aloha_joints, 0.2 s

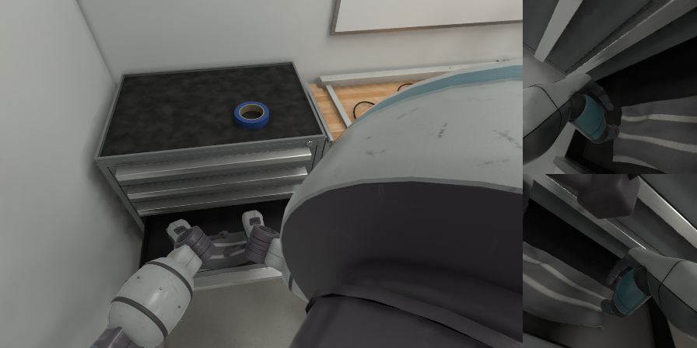R joints -18 17 1 108 -23 -58 64, 381 -418 645, 6 -8 -99, 69 -72 10, 38, tips 21 29 153, 30 87 155, 6 87 154. L joints 43 1 -88 70 -8 -66 74, 549 -245 642, 14 12 -98, -96 26 -10, 38, tips 22 -29 153, 30 -87 154, 6 -87 154. Torso joints 567. Camera 75 -62 1543, 38 -52 -77, -80 -60 0
[0.754, 0.010, -1.527, 1.224, -0.136, -1.148, 1.291, 0.32, 0.022, -0.029, 0.153, 0.030, -0.087, 0.154, 0.006, -0.087, 0.154, -0.322, 0.301, 0.017, 1.881, -0.394, -1.016, 1.118, 0.32, 0.021, 0.029, 0.153, 0.030, 0.087, 0.155, 0.006, 0.087, 0.154, 0.567]

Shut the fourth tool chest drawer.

[0.752, 0.011, -1.527, 1.237, -0.146, -1.169, 1.294, 0.32, 0.022, -0.029, 0.153, 0.030, -0.087, 0.154, 0.006, -0.087, 0.154, -0.361, 0.311, 0.017, 1.943, -0.408, -1.014, 1.104, 0.31, 0.021, 0.030, 0.153, 0.030, 0.087, 0.154, 0.006, 0.087, 0.154, 0.567]
